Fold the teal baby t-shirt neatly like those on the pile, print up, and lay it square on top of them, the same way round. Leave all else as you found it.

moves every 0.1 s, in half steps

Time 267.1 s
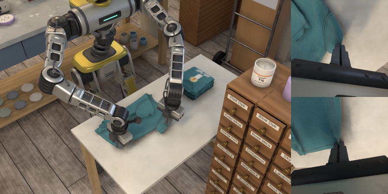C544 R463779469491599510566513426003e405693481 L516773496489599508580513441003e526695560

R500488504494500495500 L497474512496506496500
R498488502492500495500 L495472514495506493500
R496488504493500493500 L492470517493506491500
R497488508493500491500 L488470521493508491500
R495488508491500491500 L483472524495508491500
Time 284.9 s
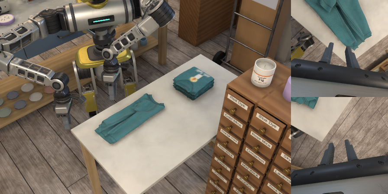C544 R410759481500598480501480402030e344684511 L455757522499596472480472406033e510657535

R545506470506516499500 L495504487509520491500
R545504474506518499500 L493504487509520491503
R545504474506518501500 L491506487511522491500
R547506475508518501504 L491506487511524491500
R547508477508520499500 L491506485511524491500
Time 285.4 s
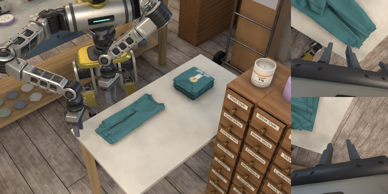C544 R423761473497599487485487402037e359686503 L453758518503598481458484410036e507658534

R544508482508522499500 L492508481511524489504
R544508486508522501500 L492510481513526489500
R543508488508522501505 L492510481513526489500
R539510494508522501500 L490510479511526491500
R534510499508522499500e543504492 L487510475511524491500
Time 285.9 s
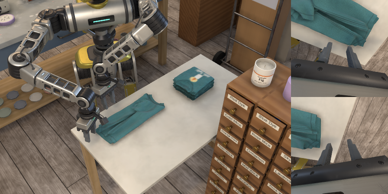C544 R434763470495600496466494406042e374689499 L451760514509599491439498421040e503664531

R530508505508522499500 L483510472507516493500
R527510511508520501500 L477512470502508496505
R529512515508520501500 L473516467502506498500
R533512515508520501500 L474518463502506498497e473540493
R533514515508520501500 L474520459502504498500e477550494
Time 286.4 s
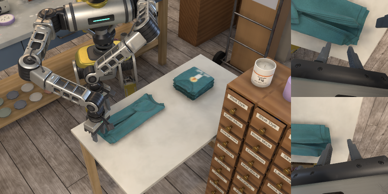C544 R443766473495600506446502416042e383692498 L444765504513599495430506429042e495673529

R531514515508520499500 L474520459502504498500e477558494
R525514515506520499500 L475520465500506498500e476556496
R521516514506518501500 L477522470500506498500
R519516512508518501500 L479522474502506498500e470542503
R515516510508518501500 L482522480502504498500e474544503
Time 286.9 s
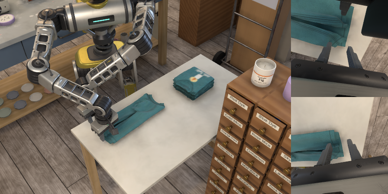C544 R450771477496599514431508428042e390696499 L438771495515599497426509433042e487687528

R510518505506514501500 L491522489500504498500
R504518502504510500500 L496520496
R502520500 L498518496
R500522500500502498500 L500520498e498522502
R498520500 L500522500e500530502
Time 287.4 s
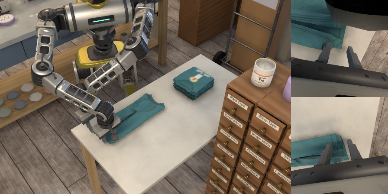C544 R452776478498598518425510434042e392699499 L436776493516599497425510434042e484694529

R498520500 L500522500e502526504
R500520500 L502520500
R500518500 L502518500
R500516502 L500516500
R500514502 L500514498
